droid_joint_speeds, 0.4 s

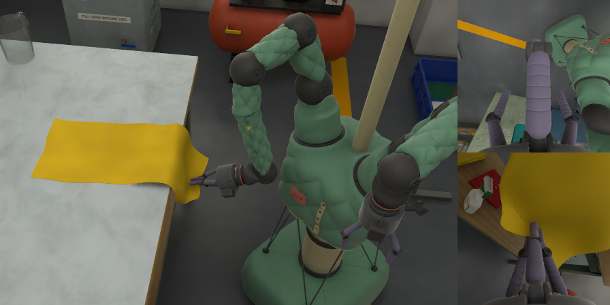R joints 9 9 85 92 -140 89 80, 403 -300 706, 65 -67 -36, 25 -25 93, 4. L joints 3 -2 -9 119 -21 72 4, 369 303 1045, 0 0 -100, 0 -100 0, 102. Torso joints 96. Camera 1048 569 2027, -46 -50 -73, -77 64 4

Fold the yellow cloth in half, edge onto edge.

[0.30, 0.79, 0.09, -0.75, -0.33, 0.31, 0.03, 0.94, 0.00, 0.01, -0.01, 0.01, 0.00, 0.00, 0.00, 0.00, 0.001]
